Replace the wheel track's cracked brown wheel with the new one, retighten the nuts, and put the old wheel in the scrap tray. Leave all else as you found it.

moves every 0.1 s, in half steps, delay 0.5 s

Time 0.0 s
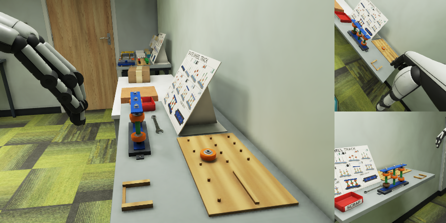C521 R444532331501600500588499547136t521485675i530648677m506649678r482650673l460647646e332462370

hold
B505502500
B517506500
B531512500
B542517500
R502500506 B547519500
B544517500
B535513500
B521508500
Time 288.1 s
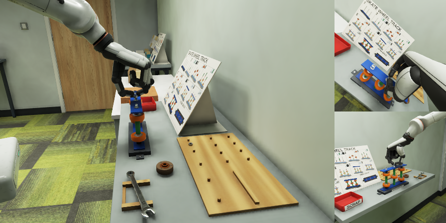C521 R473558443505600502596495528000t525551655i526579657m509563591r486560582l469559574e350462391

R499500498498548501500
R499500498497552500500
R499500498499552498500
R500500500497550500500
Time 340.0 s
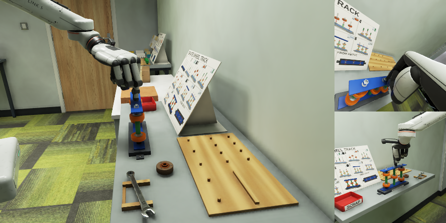C521 R470556440523596486582474449000t530562614i524570678m508562606r486557594l469555585e357462396

R501498502
R513498526
R520500548
R504500538
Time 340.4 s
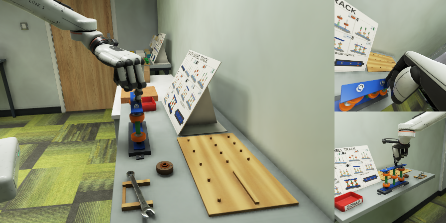C521 R474557437522597486582474449000t530562614i525567676m508562606r486557594l469555585e358462397

R483500511
R476498488
R479498476
R473500475
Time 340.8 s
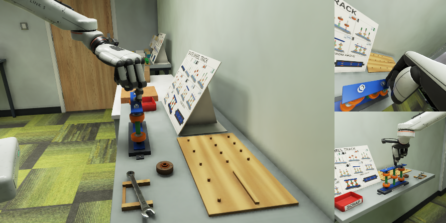C521 R475556439522597486582474449000t530562614i524568677m508562606r486557594l469555585e360462398

R470500481i501495498
R497500480i501494498
R530500479
R540500509
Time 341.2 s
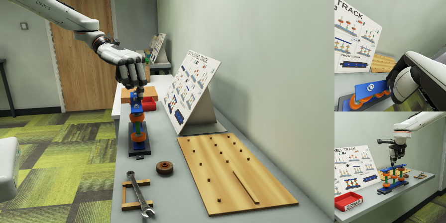C521 R474556444523596486582473449000t530562614i524571678m508562606r486557594l469555585e361463400

R530498542i500501500
R504500538
R482500509
R476498488i500498500
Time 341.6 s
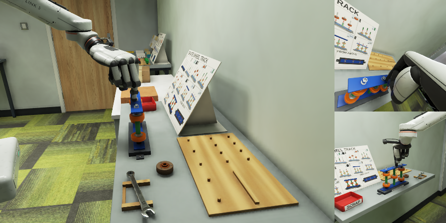C521 R471556439523596486582473449000t530562614i525567676m508562606r486557594l469555585e357462396

R478498479i500499500
R473500475i501494498
R471500479i500497499
R497500480i500496499
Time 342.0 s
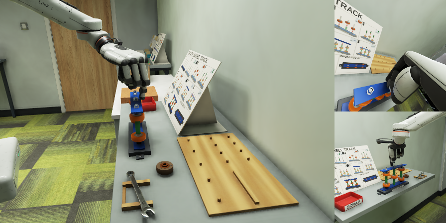C521 R477557444522597486582474449000t530562614i525567676m508562606r486557594l469555585e363463401

R529500482i500499500
R540500509i500498499
R530498542
R504500538
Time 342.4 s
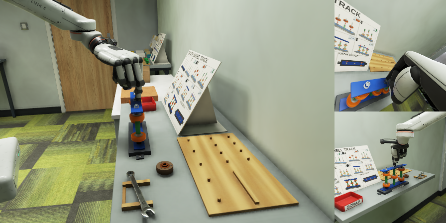C521 R472557441523596486582474449000t530562614i524572678m508562606r486557594l469555585e358462398

R482500509i500499500
R475498487i500501501
R479498476i500498499
R473500475i501496499
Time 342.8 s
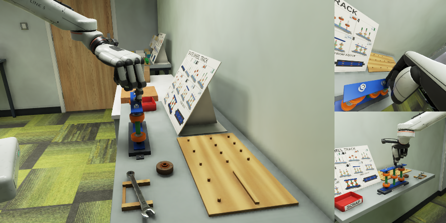C521 R475557439522597487582474449000t530562614i524568677m508562606r486557594l469555585e360462398

R470502481
R495502481
R529500482i500498499
R540500512
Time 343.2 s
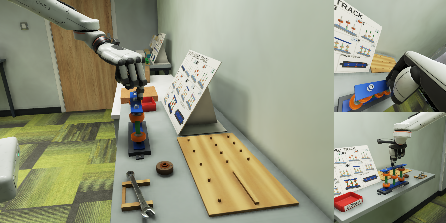C521 R474556444523596486582473449000t530562614i524571678m508562606r486557594l469555585e361463400

R530498542i499502501
R506498536i500502501
R482498509i500503501
R475498487
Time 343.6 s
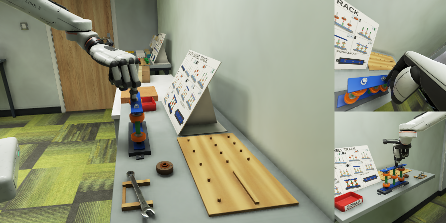C521 R471557439523596486582473449000t530562614i525567677m508562606r486557594l469555585e357462396

R477498477
R472502474i499499500
R471504479
R497504480i500496499
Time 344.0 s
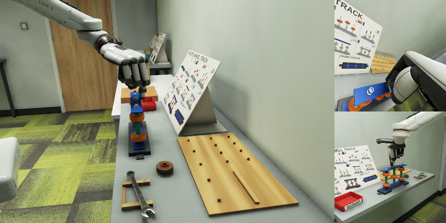C521 R477557444522597486582474449000t530562614i525567676m508562606r486557594l469555585e363463401

R527500476i500496499
R526500482i500499500
R509498493
hold
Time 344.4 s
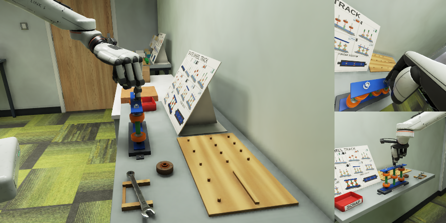C521 R472556441523596486582473449000t530562614i524571678m508562606r486557594l469555585e358462397

hold
R511500527
R522500557
R514500576
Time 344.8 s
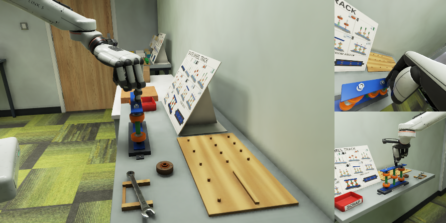C521 R474557437522597486582474449000t530562614i525567677m508562606r486557594l469555585e358462397

R497498581
R487496584
R486498577
R481500548
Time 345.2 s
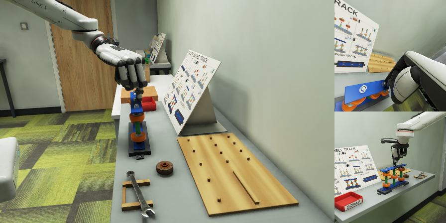C521 R477557443522597486582474449000t530562614i525566676m508562606r486557594l469555585e362463401

R476502511
R476500486
R479498476i500502501
R470500475
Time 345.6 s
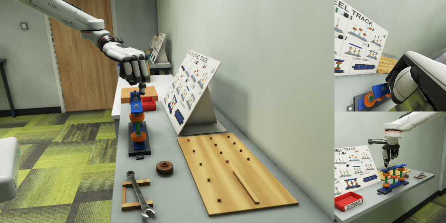C521 R475556459522596486582473449000t530562614i525566676m508562606r486557594l469555585e367465408

R468498479
R497498477
R530498479
R540500509i500498499
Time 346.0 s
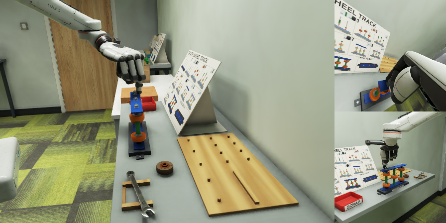C521 R471557462523596486582473449000t530562614i524570677m508562606r486557594l469555585e367465410

R530500542i500499500
R506498536
R483498511
R475498487
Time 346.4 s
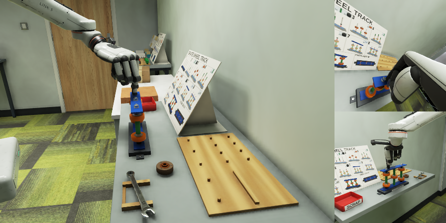C521 R469557457523596486582474449000t530562614i525569677m508562606r486557594l469555585e363464405

R477498477i500499500
R474498477i500497499
R471498479i500495498
R496498478i501494498
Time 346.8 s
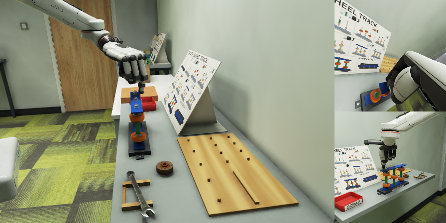C521 R473557463522597486582474449000t530562614i525568677m508562606r486557594l469555585e368465411

R529498482
R540500512
R529500541
R504500535i500502501
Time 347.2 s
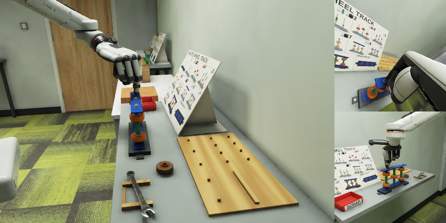C521 R468557459522596486582474449000t530562614i524570677m508562606r486557594l469555585e364464406

R482498509
R476496488i499503501
R479498476
R473500475
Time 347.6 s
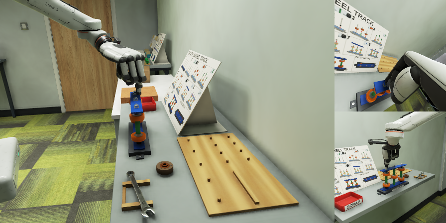C521 R473557460522597486582474449000t530562614i525565676m508562606r486557594l469555585e366464407

R471498479i501495499
R497498480i501494498
R528498481
R539500510
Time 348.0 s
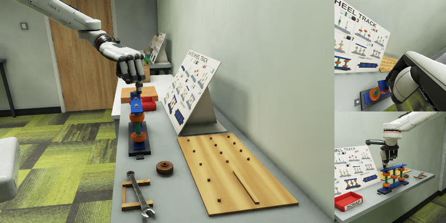C521 R471557462522596486582474449000t530562614i524571678m508562606r486557594l469555585e367465409

R530500542i500501500
R506500536
R482498509
R475496487i500501501
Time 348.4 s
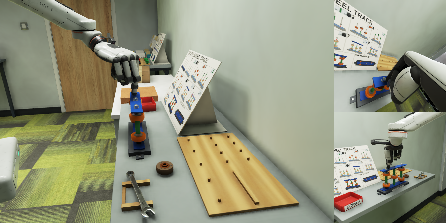C521 R469557457523596486582474449000t530562614i525567676m508562606r486557594l469555585e363464405

R479498476i499504502
R474500477
R471498479i500495498
R498498478i501493498
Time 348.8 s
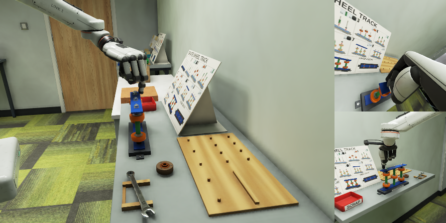C521 R472557463522597486582474449000t530562614i525567676m508562606r486557594l469555585e368465410

R527498476i501495498
R526500482
Ri500502501
Ri500502501
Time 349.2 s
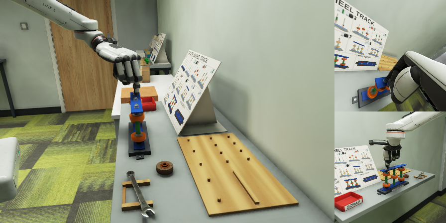C521 R468557459522596486582474449000t530562614i524572678m508562606r486557594l469555585e365464407

hold
R502498503i499503501
R514500527
R520500548
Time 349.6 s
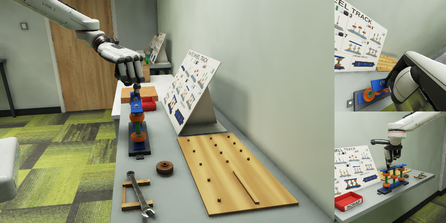C521 R472557456522597486582474449000t530562614i525564675m508562606r486557594l469555585e364464405

R503500536
R482498509
R476498488
R479498476
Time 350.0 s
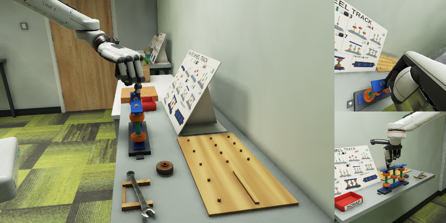C521 R472557457522597486582474449000t530562614i525567677m508562606r486557594l469555585e365464406

R473498475
R471498479i501495498
R497500480i501494498
R529500482
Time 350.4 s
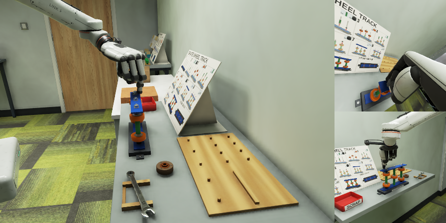C521 R471557462522596486582474449000t530562614i524571678m508562606r486557594l469555585e367465409

R539500510
R529498541i500501500
R504498535
R482498509
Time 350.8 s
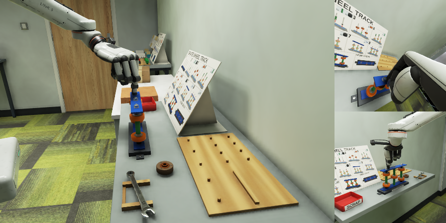C521 R467557458523596486582474449000t530562614i524569677m508562606r486557594l469555585e364464406

R476498488i500498500
R479498476i500499500
R473498475i501494498
R470500481i500497499
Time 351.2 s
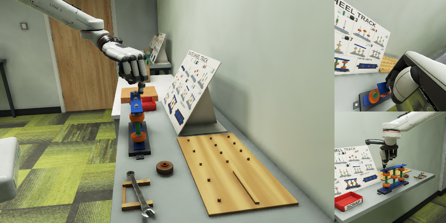C521 R474557463522597486582474449000t530562614i525567676m508562606r486557594l469555585e368465410

R497498480
R529498482i501496499
R541500511i500498499
R530500542i500499500
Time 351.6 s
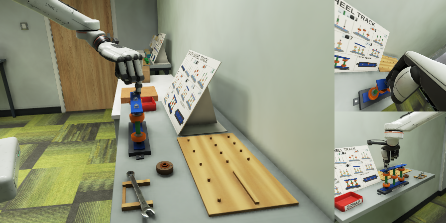C521 R470557460522596486582474449000t530562614i524572678m508562606r486557594l469555585e366464408

R504498535
R482498509
R475498487
R479498476
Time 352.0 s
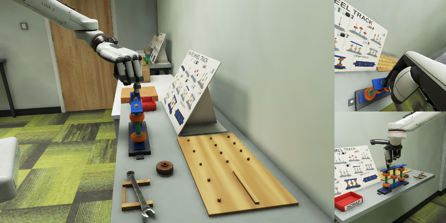C521 R472557457522597486582474449000t530562614i525568677m508562606r486557594l469555585e364464406

R473498475
R470498481i501496499
R497500480
R531500481i501495498
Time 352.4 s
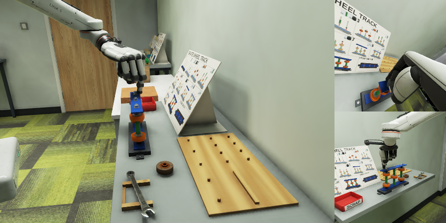C521 R472557463522596486582474449000t530562614i524569677m508562606r486557594l469555585e368465410

R541500511i500498499
R529498541i500501500
R503498536
R483498511
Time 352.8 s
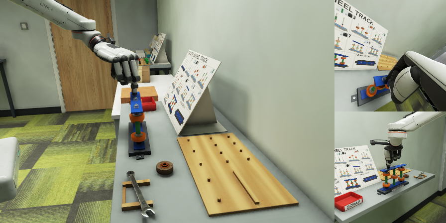C521 R467557458523596486582474449000t530562614i524570678m508562606r486557594l469555585e364464406

R477498487
R479498476
R469500473i499503501
R466500479i499501500
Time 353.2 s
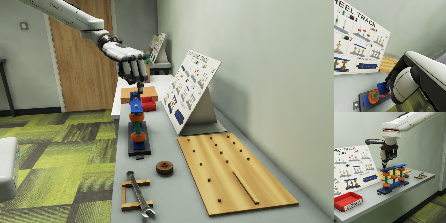C521 R474557463521597486582474449000t530562614i525565676m508562606r486557594l469555585e368465411

R494498479i499499500
R528498478i500499500
R528500483
R508500491i500499500
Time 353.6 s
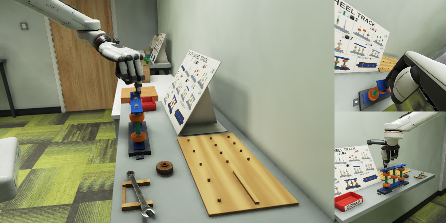C521 R471557460523596486582474449000t530562614i525570677m508562606r486557594l469555585e366464408

hold
hold
R512498529
R522498551
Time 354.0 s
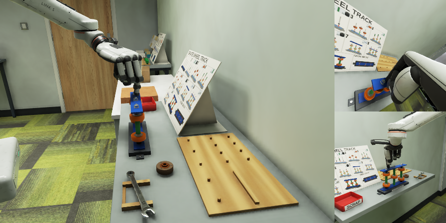C521 R471557456522597486582474449000t530562614i524568677m508562606r486557594l469555585e364464406

R504500538
R482500509
R476498488
R479498476i500499500
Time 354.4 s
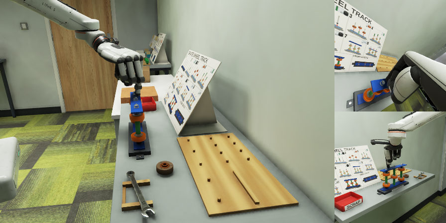C521 R473556458522597487582474449000t530562614i524568677m508562606r486557594l469555585e366464407

R473498475i500497499
R471498479i501495498
R497500480i501494498
R529500482
